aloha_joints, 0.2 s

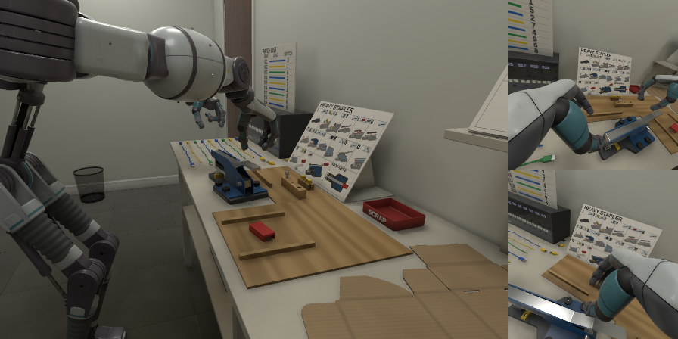R joints 104 65 -91 116 73 -43 43, 672 -185 169, -11 29 -95, 94 34 0, 40, tips 21 28 153, 29 88 155, 5 88 154. L joints 92 69 -90 142 22 -47 121, 545 83 191, 11 -69 -71, -99 -16 0, 34, tips 21 -20 153, 21 -95 154, 9 -55 93. Torso joints 469. Camera 534 -1143 385, 14 95 -30, 99 -14 0
[1.603, 1.202, -1.566, 2.483, 0.376, -0.825, 2.114, 0.29, 0.021, -0.020, 0.153, 0.021, -0.095, 0.154, 0.009, -0.055, 0.093, 1.822, 1.135, -1.586, 2.031, 1.268, -0.754, 0.748, 0.34, 0.021, 0.028, 0.153, 0.029, 0.088, 0.155, 0.005, 0.088, 0.154, 0.469]

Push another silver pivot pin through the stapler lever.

[1.603, 1.202, -1.566, 2.483, 0.375, -0.825, 2.115, 0.29, 0.021, -0.020, 0.153, 0.021, -0.096, 0.154, 0.009, -0.055, 0.093, 1.821, 1.135, -1.586, 2.031, 1.268, -0.754, 0.748, 0.46, 0.021, 0.005, 0.155, 0.026, 0.111, 0.157, 0.007, 0.064, 0.130, 0.469]
